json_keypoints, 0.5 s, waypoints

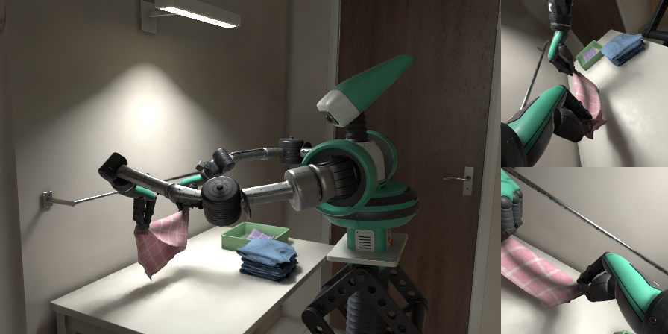R 578 90 1039, 15 14 -98, 99 -5 15, 0, tips 16 41 124, 22 51 126, 7 50 126, -12 47 122, -28 49 109. L 580 286 1038, 3 -7 -100, 3 100 -7, 0, tips 15 -30 124, 21 -44 123, 4 -46 125, -13 -47 122, -27 -49 109. Base. Camera -242 1321 1414, 42 -90 -15, -91 -42 1
{"right": {"points": [559.7, 72.7, 1156.9, 568.0, 90.4, 1038.0, 587.8, 89.3, 1041.0], "thumb": [16.1, 41.0, 124.1], "index": [22.0, 51.4, 126.0], "middle": [6.8, 49.7, 125.8], "ring": [-12.3, 46.9, 121.8], "little": [-27.9, 48.7, 109.2]}, "left": {"points": [576.3, 294.6, 1157.8, 580.2, 295.7, 1037.4, 579.6, 275.8, 1038.9], "thumb": [14.6, -30.4, 123.7], "index": [20.6, -44.4, 123.4], "middle": [4.3, -45.8, 124.9], "ring": [-12.7, -47.1, 121.7], "little": [-27.2, -48.8, 109.2]}, "base": [0.0, 0.0, 0.000]}

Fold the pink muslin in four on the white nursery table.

{"right": {"points": [561.9, 81.4, 1184.2, 571.2, 98.7, 1065.4, 590.9, 97.6, 1068.4], "thumb": [20.4, 78.5, 102.3], "index": [18.7, 29.1, 114.5], "middle": [4.8, 37.9, 119.4], "ring": [-12.3, 47.1, 121.8], "little": [-27.9, 49.4, 109.1]}, "left": {"points": [584.0, 302.4, 1184.6, 589.3, 304.0, 1064.3, 589.5, 284.1, 1065.8], "thumb": [16.3, -42.7, 120.3], "index": [20.2, -39.6, 121.7], "middle": [4.6, -42.5, 123.1], "ring": [-12.7, -47.8, 121.7], "little": [-27.3, -49.5, 109.2]}}
